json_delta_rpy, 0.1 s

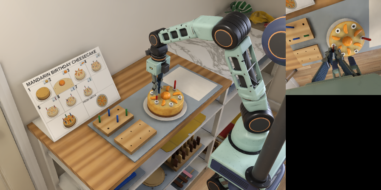R 480 35 161, 0 0 -100, -1 -100 0, 8. Base. Camera -165 855 1016, 51 -57 -65, -74 -67 1

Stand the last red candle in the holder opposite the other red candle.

{"arm": {"position": {"x": 0.2, "y": 0.0, "z": -3.0}, "grip": 0.00}}
